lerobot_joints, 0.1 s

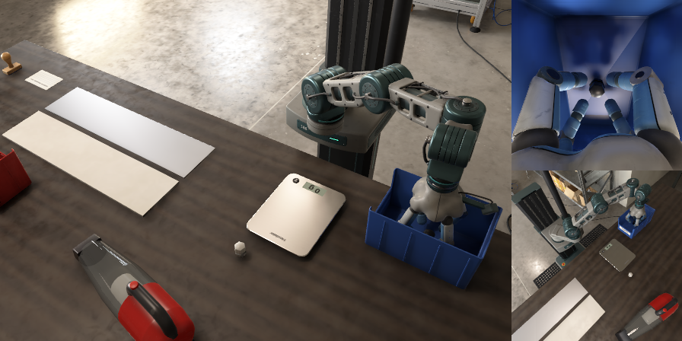R joints -27 -36 51 36 58 93 49, 474 481 46, -3 4 -100, 71 -70 -5, 48, tips 0 -33 157, 34 0 158, 0 33 157, -34 0 157. Torso joints 590. Camera 1167 551 883, -55 -44 -71, -57 82 -6
{"j1.pos": -27.1, "j2.pos": -35.6, "j3.pos": 50.8, "j4.pos": 36.4, "j5.pos": 58.1, "j6.pos": 93.1, "j7.pos": 49.4, "grip.pos": 30, "thumb_x.pos": 0.0, "thumb_y.pos": -33.3, "thumb_z.pos": 157.0, "index_x.pos": 33.6, "index_y.pos": 0.0, "index_z.pos": 157.8, "middle_x.pos": 0.0, "middle_y.pos": 33.5, "middle_z.pos": 157.3, "ring_x.pos": -33.9, "ring_y.pos": 0.0, "ring_z.pos": 157.3, "t1.pos": 589.6}

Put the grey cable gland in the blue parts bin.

{"j1.pos": -29.3, "j2.pos": -33.2, "j3.pos": 43.4, "j4.pos": 41.8, "j5.pos": 55.4, "j6.pos": 91.4, "j7.pos": 51.8, "grip.pos": 30, "thumb_x.pos": 0.0, "thumb_y.pos": -33.3, "thumb_z.pos": 157.0, "index_x.pos": 33.7, "index_y.pos": 0.0, "index_z.pos": 157.8, "middle_x.pos": 0.0, "middle_y.pos": 33.3, "middle_z.pos": 157.3, "ring_x.pos": -34.8, "ring_y.pos": 0.0, "ring_z.pos": 157.4, "t1.pos": 589.6}
